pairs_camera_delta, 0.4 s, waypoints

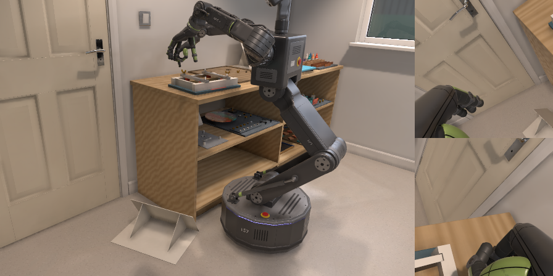R -154 -433 1903, -3 93 36, -100 -5 6, 0, tips 37 63 86, 17 55 127, 5 46 89, -11 46 93, -29 48 90. L -100 -350 1407, -3 93 37, 83 23 -50, 96, tips 15 12 123, 21 -106 124, 4 -106 125, -13 -107 122, -28 -104 102. Base. Camera 1254, 3 -93 -37

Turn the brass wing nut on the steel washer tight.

R: position x=+0 y=+2 z=+1 thumb thumb_x=-15 thumb_y=-17 thumb_z=-5 index index_x=+0 index_y=-7 index_z=-2 middle middle_x=+0 middle_y=-3 middle_z=-14 ring ring_x=+1 ring_y=-6 ring_z=-26 little little_x=+7 little_y=-10 little_z=-30 | L: position x=+0 y=+0 z=+0 | base forward=+0 left=+0 turn_left=+0.0
